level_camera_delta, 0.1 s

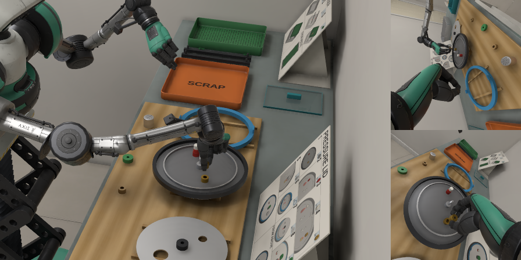R 89 1021 1406, -1 100 -1, 18 1 98, 13, tips 15 32 124, 24 59 126, 6 59 125, -11 43 56, -22 42 51. L -13 933 1783, 64 77 2, -3 -1 100, 0, tips 12 -41 123, 17 -49 125, 7 -45 63, -10 -43 56, -22 -42 51. Base. Camera 1149, 3 55 84, 100 -6 0

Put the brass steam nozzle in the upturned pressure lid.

R502510499499501499487t502514495i499493498m500495498r500500500l500500500 L499500500t506475488i505524487m500500500r500500500l500500500
